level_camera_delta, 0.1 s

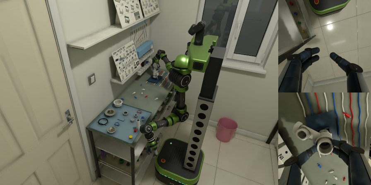R 206 1048 2099, 1 100 -2, 82 -2 -58, 34, tips 0 -26 145, 12 26 146, -12 25 147. L 100 1216 933, 0 100 0, 68 0 -73, 26, tips 0 22 146, 12 -21 146, -12 -21 146. Base. Camera 1980, 0 56 83, 100 0 0

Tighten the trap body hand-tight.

R498500501502532501485t500512496i500490497m500491498 L500500500500500500499i500500500m500500500 B500500500
